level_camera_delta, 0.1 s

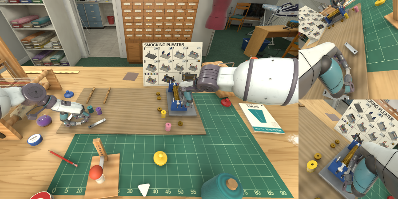R 187 501 547, 0 100 0, -18 0 98, 11, tips 24 36 133, 26 78 134, 8 55 81. L -376 577 460, 0 100 0, -92 0 -40, 10, tips 24 -35 133, 26 -78 135, 9 -53 85. Base. Head 0 41. Camera 585, 0 66 75, 100 0 0

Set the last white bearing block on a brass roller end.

R500500500500500500496t500502498i500498499m500500500 L500501500500500500496t500497499i500503499m500499496 B500500500 E500501
